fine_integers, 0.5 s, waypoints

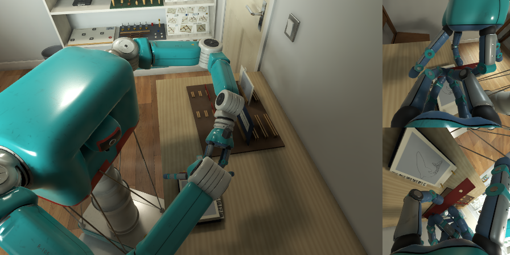R 423 -10 933, -25 49 -84, -31 78 55, 17, tips 0 -16 111, 96 0 109, 0 14 111, -96 0 109. L 458 14 938, 2 -84 -54, -51 -47 72, 0, tips 0 6 122, 6 0 122, 0 -7 122, -6 0 122. Base. Camera 526 -369 1549, -22 64 -74, 94 33 0
42332,-995,93296,5557,-28135,-8239,1691,0,-1612,11126,9568,0,10899,0,1420,11149,-9567,0,10899,45822,1425,93770,20820,-5642,3359,0,0,578,12167,632,0,12246,0,-676,12250,-648,0,12242,0,0,0

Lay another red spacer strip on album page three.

42364,-1008,93278,5544,-28176,-8242,181,0,-1090,10798,8545,0,11678,0,470,10553,-8545,0,11678,45809,1437,93788,20817,-5643,3350,763,0,1067,12132,1071,0,12210,0,-1124,12216,-1120,0,12208,-5,4,3
